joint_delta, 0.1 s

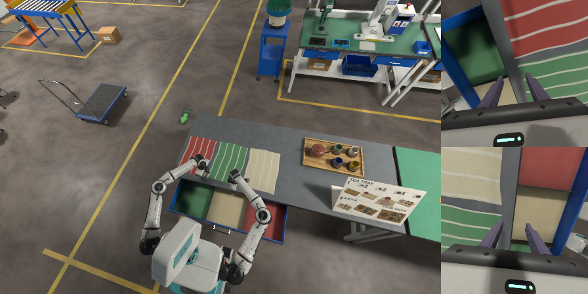R joints 100 20 -102 71 -76 83 -39, 553 -107 870, -1 4 -100, -100 4 1, 62. L joints 107 14 -117 56 -61 80 -63, 590 120 890, -2 -4 -100, 99 -16 -1, 62. Torso joints 282. Base. Camera 85 -253 2284, 48 21 -85, 27 -96 -8

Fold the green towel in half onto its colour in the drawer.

R487459506389499510434500 L478470498450500491531500 B500500500
